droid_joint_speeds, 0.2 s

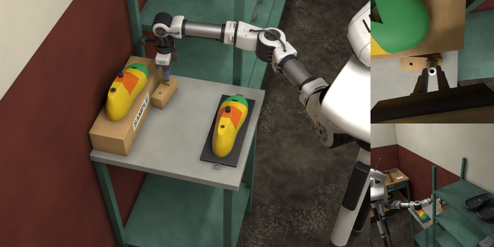R joints 34 95 -89 59 -86 92 0, 900 -52 93, 2 0 -100, 42 -91 1, 21. Torso joints 600. Base. Camera -35 1023 1402, 42 -52 -74, -81 -58 -5

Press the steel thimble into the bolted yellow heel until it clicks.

[0.00, 0.00, 0.00, 0.00, 0.00, 0.00, 0.00, 0.93, 0.000, 0.000, 0.000, 0.00]
